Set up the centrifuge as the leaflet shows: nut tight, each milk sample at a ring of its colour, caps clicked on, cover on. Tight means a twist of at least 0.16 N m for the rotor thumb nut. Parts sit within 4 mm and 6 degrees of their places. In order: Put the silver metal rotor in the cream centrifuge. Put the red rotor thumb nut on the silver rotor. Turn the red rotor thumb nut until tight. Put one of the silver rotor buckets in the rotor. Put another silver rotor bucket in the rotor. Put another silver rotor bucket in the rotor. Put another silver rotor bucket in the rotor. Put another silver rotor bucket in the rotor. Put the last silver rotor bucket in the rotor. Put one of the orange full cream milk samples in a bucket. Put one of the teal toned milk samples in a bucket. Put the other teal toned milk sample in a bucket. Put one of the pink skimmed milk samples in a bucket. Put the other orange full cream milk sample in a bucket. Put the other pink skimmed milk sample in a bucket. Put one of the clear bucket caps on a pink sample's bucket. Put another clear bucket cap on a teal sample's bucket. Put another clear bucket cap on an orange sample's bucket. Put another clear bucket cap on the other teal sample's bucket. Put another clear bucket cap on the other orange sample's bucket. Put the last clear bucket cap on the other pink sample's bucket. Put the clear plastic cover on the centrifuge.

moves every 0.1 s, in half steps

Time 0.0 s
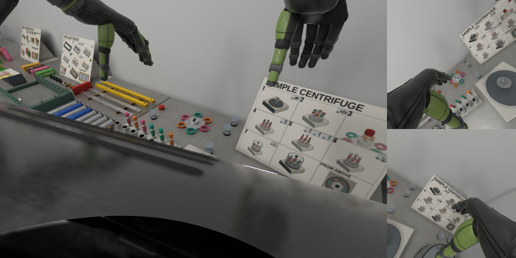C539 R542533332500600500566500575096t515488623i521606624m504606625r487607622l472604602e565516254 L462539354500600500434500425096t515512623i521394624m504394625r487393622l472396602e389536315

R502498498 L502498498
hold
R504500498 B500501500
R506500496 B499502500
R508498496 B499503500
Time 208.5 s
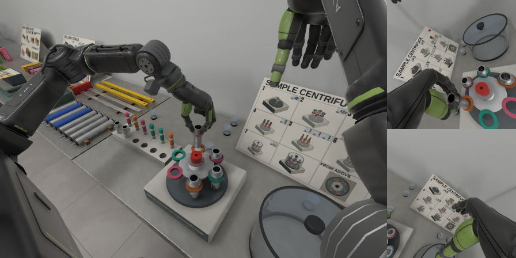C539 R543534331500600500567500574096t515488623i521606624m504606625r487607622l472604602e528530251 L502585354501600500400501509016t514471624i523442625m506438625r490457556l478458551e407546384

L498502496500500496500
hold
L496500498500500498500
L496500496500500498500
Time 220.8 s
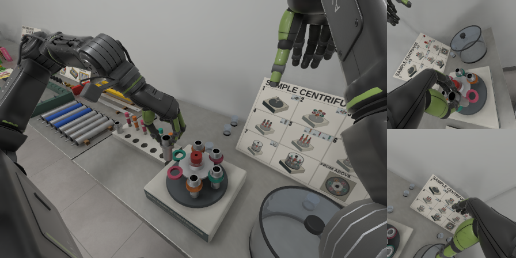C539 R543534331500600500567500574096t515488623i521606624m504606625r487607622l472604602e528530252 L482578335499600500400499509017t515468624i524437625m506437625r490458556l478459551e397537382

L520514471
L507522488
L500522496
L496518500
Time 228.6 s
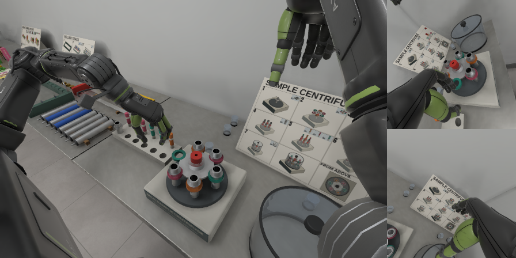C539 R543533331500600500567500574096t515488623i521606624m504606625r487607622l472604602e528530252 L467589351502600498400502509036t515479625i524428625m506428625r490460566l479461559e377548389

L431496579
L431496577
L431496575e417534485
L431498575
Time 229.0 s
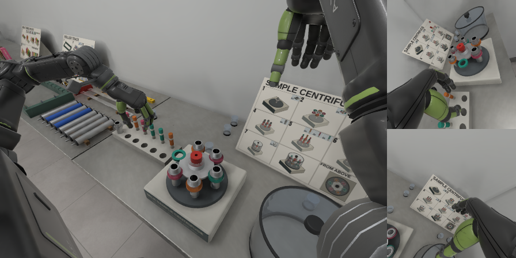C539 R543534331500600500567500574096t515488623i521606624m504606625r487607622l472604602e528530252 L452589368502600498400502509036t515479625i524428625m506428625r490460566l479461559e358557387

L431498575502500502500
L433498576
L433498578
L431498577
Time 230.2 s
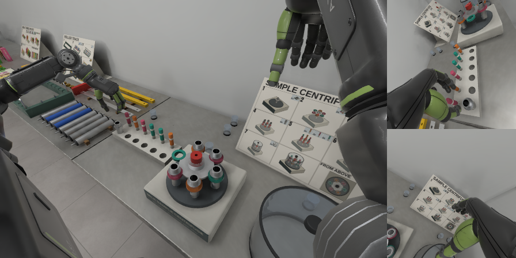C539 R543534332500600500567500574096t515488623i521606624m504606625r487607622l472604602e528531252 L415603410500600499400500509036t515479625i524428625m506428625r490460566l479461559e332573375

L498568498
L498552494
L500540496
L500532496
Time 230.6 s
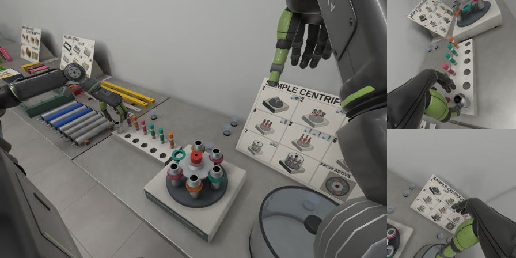C539 R543533331500600500567500574096t515488623i521606624m504606625r487607622l472604602e528531252 L415615410500600500400500509036t515479625i524428625m506428625r490460566l479461559e330575374

L500528496
L500522496
L500514496
hold
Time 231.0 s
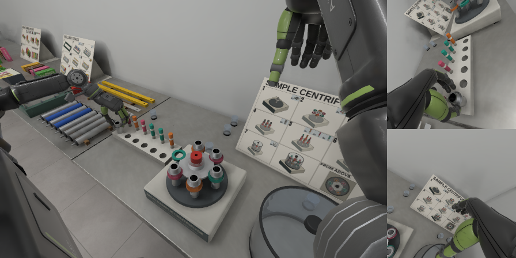C539 R543533331500600500567500574096t515488623i521606624m504606625r487607622l472604602e528530252 L415619410500600499400500509036t515479625i524428625m506428625r490460566l479461559e329575373

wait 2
L500498498
Lt500495500i500505500m500505500
hold
Lt500495500i500505500m500505500
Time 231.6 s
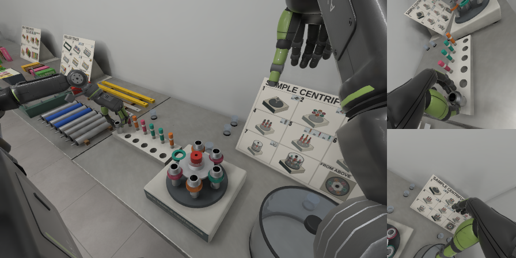C539 R543533331500600500567500574096t515488623i521606624m504606625r487607622l472604602e528530252 L415620410500600500400500509027t515475625i524432625m506432625r490460566l479461559e329575373

Lt500495500i500505500m500505500
Lt500495500i500505500m500505500
Lt500495500i500505500m500505500
Lt499500500i500505500m500500499
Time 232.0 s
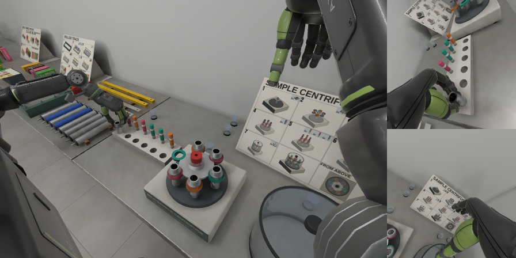C539 R543533331500600500567500574096t515488623i521606624m504606625r487607622l472604602e528530252 L415619410500600500400500509022t515473625i524437626m506435626r490460566l479461559e329575373

Lt500497499i500501500m500502499
Lt500489497i499504499m500505498r500500499l500500499
Lt502482495i498506498m500509498r500500497l501500497
Lm500509497
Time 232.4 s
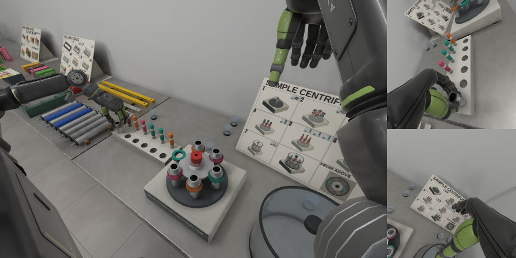C539 R543533331500600500567500574096t515488623i521606624m504606625r487607622l472604602e528530252 L415619410501600500400501509020t515471624i524437626m506435626r490460564l479461558e329575373

L500496496i499508497r500500497
L500488496t502484495m500510495r500500497l501500498
L500478498m500511495l500500498
L500470498t502483495r500500497l500500498
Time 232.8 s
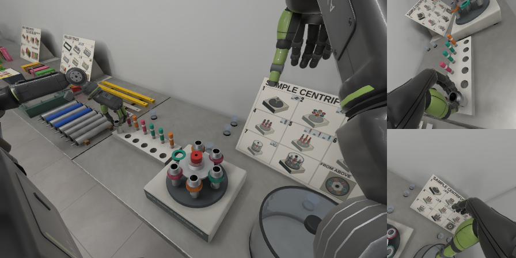C539 R543534332500600500567500574096t515488623i521606624m504606625r487607622l472604602e528531252 L415617410500600500400500509019t515471624i524438625m507435626r490460561l479461555e329575373

L500466498r500500497l500500498
L498462498t502481494i498509497m499512495l500499498
L500460496t502479494r500499497l500499498
L500454496i498510497m499512495l500499498
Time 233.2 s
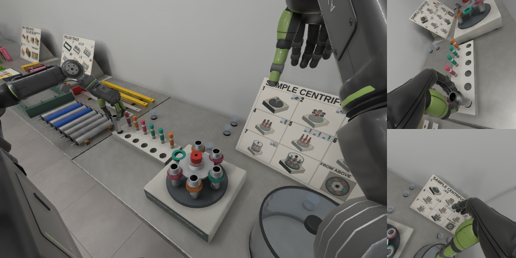C539 R543533331500600500567500574096t515488623i521606624m504606625r487607622l472604602e528530252 L415609410500600500400500509019t515470624i524438625m506436626r490460558l479460553e330574374

L500444496
L502430496r500499499l500499499
L504420496
L509412491t503481493i498512496m500507497r499498499
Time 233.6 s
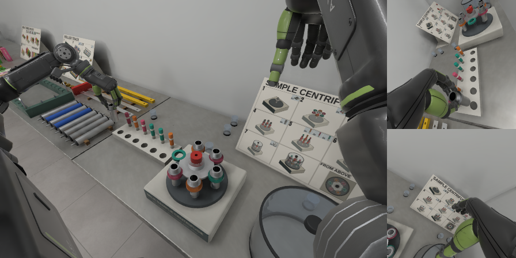C539 R543533331500600500567500574096t515488623i521606624m504606625r487607622l472604602e528530252 L415594410501600500400501509016t515469624i524437626m506439624r490459556l478459551e332573376

L519410483
L536422464
L553440447e533472520
L566462438
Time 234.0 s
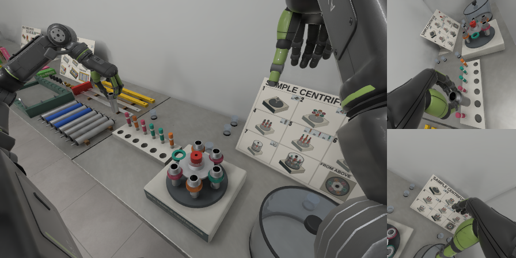C539 R543533331500600500567500574096t515488623i521606624m504606625r487607622l472604602e528530252 L424580402500600500400500509016t515469624i524437626m506439625r490457556l478459551e339568380

L574480435
L576494435
L578498433500500498500
L576498431e547476517
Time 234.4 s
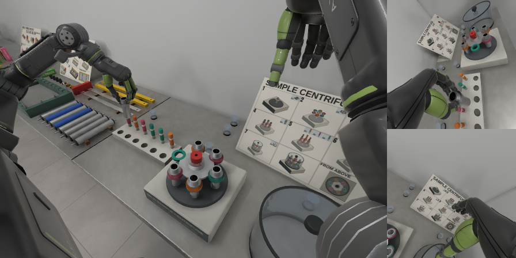C539 R543534331500600500567500574096t515488623i521606624m504606625r487607622l472604602e528530252 L441579388500600500400500509016t515469624i524437626m506439625r490457556l478459551e348564385

L576498429
L576496429500500498500
L578496429
L578496429e571468512
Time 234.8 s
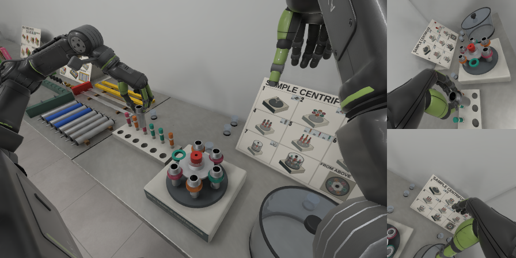C539 R543533331500600500567500574096t515488623i521606624m504606625r487607622l472604602e528531252 L457579373501600500400501509016t515469624i524437626m506439625r490457556l478459551e361558389

L576494429t504481494m500506498
L576494431500500498500
L574496435500500496500
L570498437e576472495
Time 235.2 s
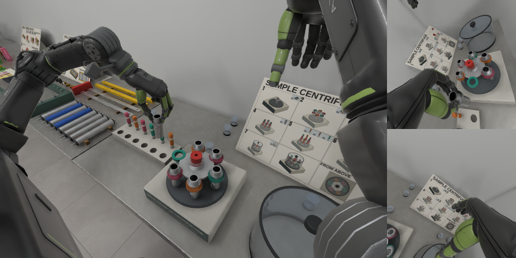C539 R543534331500600500567500574096t515488623i521606624m504606625r487607622l472604602e528531252 L472578361502600500400502509016t516469624i524437626m506439625r490457556l478459551e379551390

L562498442
L553498451
L543502457t502484495m500504498
L530508468t502487496i498510497m500503499
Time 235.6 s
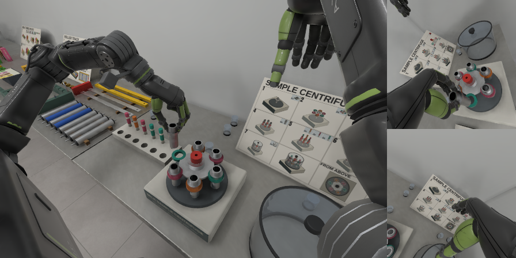C539 R543534331500600500567500574096t515488623i521606624m504606625r487607622l472604602e528531252 L485579349502600500400502509017t516469624i524437626m506439625r490457556l478459551e393546387

L519514481
L507518492
L500516498e498504502
L496512500500500498500
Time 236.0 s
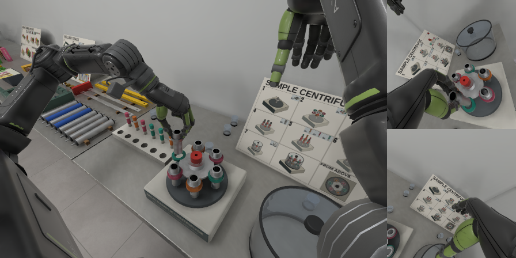C539 R543534331500600500567500574096t515488623i521606624m504606625r487607622l472604602e528531252 L487583347502600499400503509017t516470624i524437626m506439625r490457556l478459551e396547387

L496510500
L496510498
L496508498
L498504500
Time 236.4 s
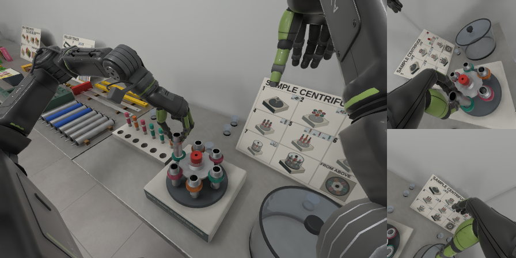C539 R543534331500600500567500574096t515488623i521606624m504606625r487607622l472604602e528531252 L487585347503600499400503509017t516470624i524437626m506439625r490457556l478459551e395548387

L498500500
hold
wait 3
L498498498502500498500
hold
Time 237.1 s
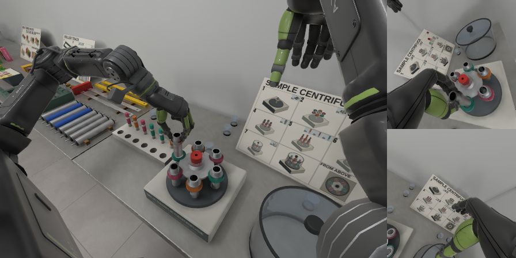C539 R543534331500600500567500574096t515488623i521606624m504606625r487607622l472604602e528531252 L487585347503600500400503509017t516470624i524437626m506439625r490457556l478459551e395548388

L496500498502500500500
L496500500504500500500
hold
hold
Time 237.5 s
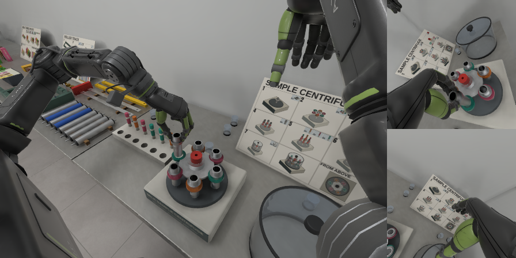C539 R543534331500600500567500574096t515488623i521606624m504606625r487607622l472604602e528531252 L486585348504600502400504509017t516470624i524437626m506439625r490457556l478459551e395548387

L498500498502500498500
hold
L496500500502500500500
L496500500504500500500
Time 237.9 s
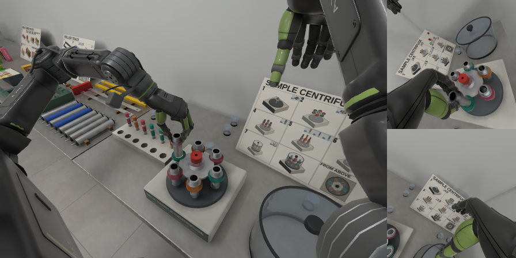C539 R543534331500600500567500574096t515488623i521606624m504606625r487607622l472604602e528531252 L486586348505600503400504509017t516470624i524437626m506439625r490457556l478459551e395548388

L498502500
L498504498
L498508498
L498508498
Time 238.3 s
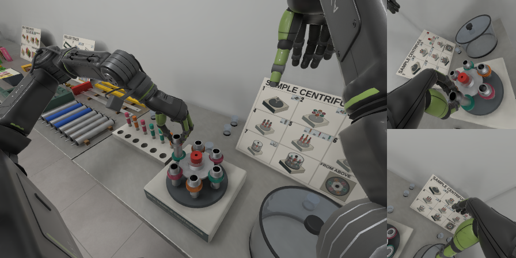C539 R543534331500600500567500574096t515488623i521606624m504606625r487607622l472604602e528531252 L486587348505600504400504509017t516470624i524437626m506439625r490457556l478459551e395548388

L498508500
L498506500
L498504500
Lt502487497i498511496m500503499
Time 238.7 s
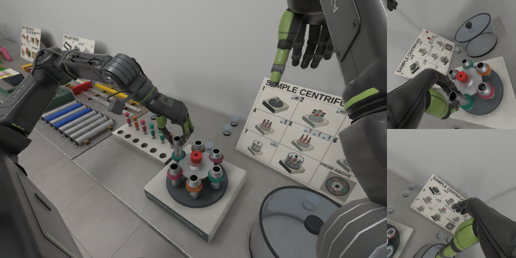C539 R543534331500600500567500574096t515488623i521606624m504606625r487607622l472604602e528531252 L486589348505600504400504509017t516470624i524437626m506439625r490457556l478459551e395549388

hold
L498496498
hold
hold
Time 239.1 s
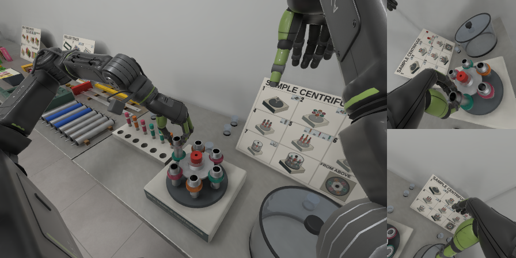C539 R543534331500600500567500574096t515488623i521606624m504606625r487607622l472604602e528531252 L486589348505600504400504509017t516470625i524437625m506439625r490457556l478459551e395549388

L498506498
L498514498
L498524498
L498528498
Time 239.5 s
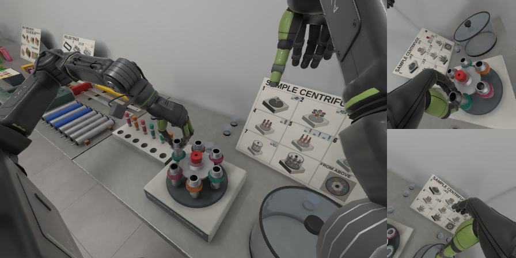C539 R543534331500600500567500574096t515488623i521606624m504606625r487607622l472604602e528531252 L486592348505600504400504509017t516470625i524437625m506439625r490457556l478459551e395550388

L498528498e498508504
L498526498
L498518498
L498514500
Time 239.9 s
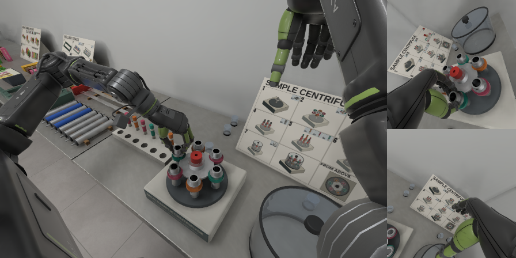C539 R543534331500600500567500574096t515488623i521606624m504606625r487607622l472604602e528530252 L486598348505600504400504509017t516470625i524437625m506439625r490457556l478459551e395552389

L498510500
L496508498
hold
hold
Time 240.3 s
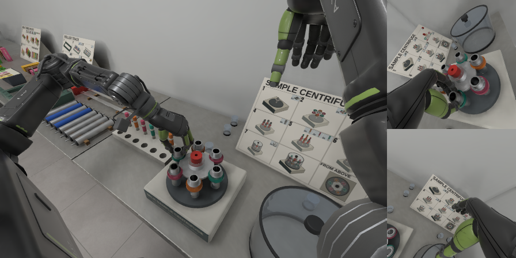C539 R543534331500600500567500574096t515488623i521606624m504606625r487607622l472604602e528530252 L486600348505600504400504509017t516470625i524437625m506439625r490457556l478459551e395553389

hold
L498500500t501493499i499505499m500501500
L500500500t500501500i500501500m500501500
Lt500502500i500498500m500498500
Lt500504500i500496500m500496500
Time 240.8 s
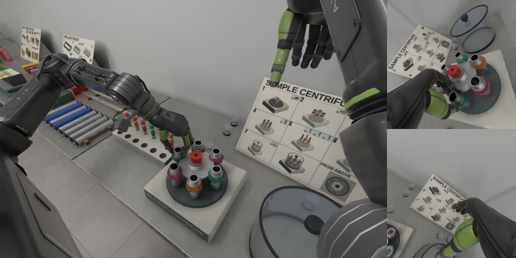C539 R543534331500600500567500574096t515488623i521606624m504606625r487607622l472604602e528530252 L486600348505600504400504509020t515472625i524436626m506438625r490457556l478459551e395553389

Lt500506500i500493500m500491500r500501502l500501502
Lm500491500r501503503l500501504
Lt500504499i499497500m500493500r500502506l500501503
Lt500500499m500498500r500501504l501501505
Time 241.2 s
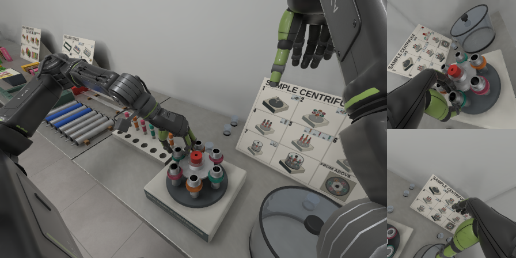C539 R543534331500600500567500574096t515488623i521606624m504606625r487607622l472604602e528530252 L486600348504600504400504509033t515478624i524430626m506429625r490460561l478460555e395553389

Lm500501501
Lt500499500m500501500r500500502l501501504
L498490498m500501500r500500502l500500502
L498478498r500500502
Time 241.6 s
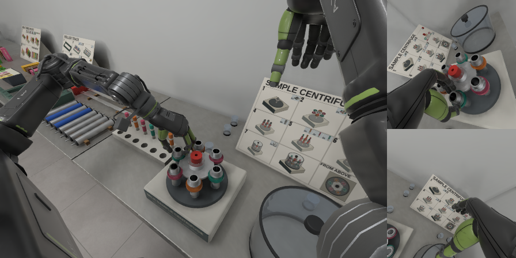C539 R543534331500600500567500574096t515488623i521606624m504606625r487607622l472604602e528530252 L486599348505600504400504509032t515477624i523430626m506430625r490460563l479461559e395553389

L496462500r500500502l500500501
L494450502r500500502
L492452525r500500502
L484466557498500502500
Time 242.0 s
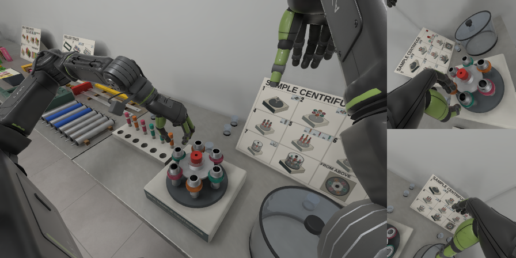C539 R543534331500600500567500574096t515488623i521606624m504606625r487607622l472604602e528530252 L486591350505600505400504509032t515477624i523430626m506430625r490460566l478461560e393550389

L475482586496500502500e453516511
L470490600496500504500
L468498602496500504500
L470504600496500504500
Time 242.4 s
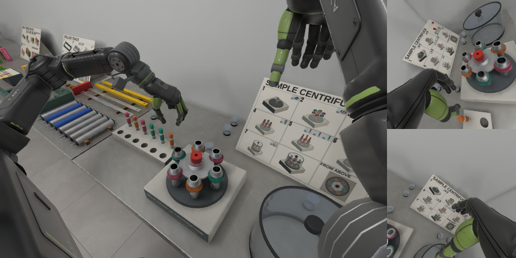C539 R543534331500600500567500574096t515488623i521606624m504606625r487607622l472604602e528530252 L479589372502600501400502509032t515477624i523430626m506430625r490460566l479461560e383555391

L475524586
L482554561498500502500e478530505
L488572533
L495572510
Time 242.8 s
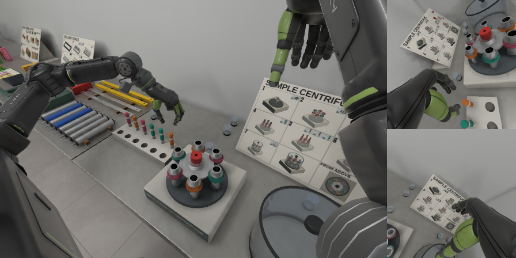C539 R543534331500600500567500574096t515488623i521606624m504606625r487607622l472604602e528531252 L476598384500600499400500509032t515477624i523430626m506430625r490460566l479461560e378562392

L498562500
L498548496
L500534496
L500528498
